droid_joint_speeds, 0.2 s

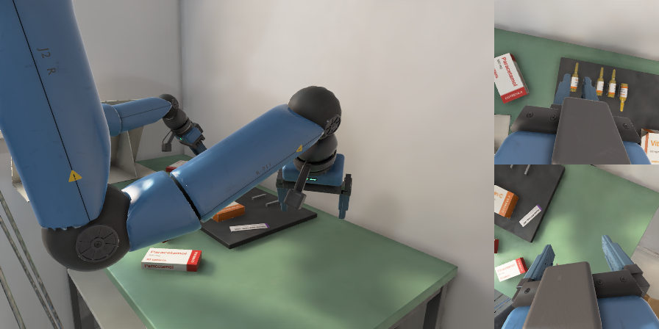R joints 10 3 114 23 -92 -40, 528 -209 145, 44 31 -84, 57 -82 0, 94. L joints 22 26 69 15 -61 -26, 686 405 82, 60 -1 -80, -1 -100 0, 25. Torso joints 721. Base. Camera 27 -622 405, 61 74 -28, 77 -63 2

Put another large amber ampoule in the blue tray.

[0.00, 0.00, 0.00, 0.00, 0.00, 0.00, 0.00, -0.01, 0.02, -0.09, 0.01, 0.08, -0.01, 0.73, 0.000, 0.000, 0.000, 0.00]
